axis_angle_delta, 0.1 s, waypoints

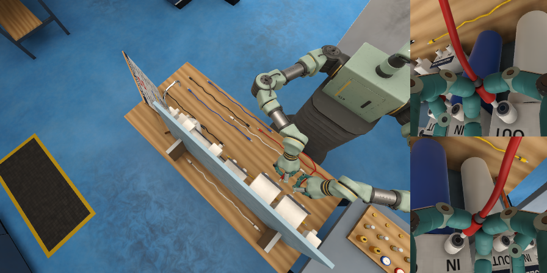R 586 4 308, 31 36 -88, -1 93 37, 9, tips 0 -16 133, 8 8 131, -5 9 130. L 583 73 307, 21 -37 -90, 4 93 -37, 8, tips 0 14 133, 9 -7 131, -3 -10 130. Base. Camera 906 -133 1301, -20 -26 -94, -70 72 -5

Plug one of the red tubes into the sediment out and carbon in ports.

right position: 0.6 0.0 0.0; rotation: -0.02 -0.43 -0.90 2.2; gripper: 0.0; thumb: 0.0 1.1 -0.7; index: -0.9 -0.8 -0.8; middle: 0.4 -0.9 -0.6
left position: 0.6 0.3 0.0; rotation: 0.02 0.96 0.27 3.9; gripper: 0.0; thumb: 0.0 -1.2 -0.7; index: -1.0 0.8 -0.8; middle: 0.4 1.1 -0.6
base: 0.0 0.0 0.0
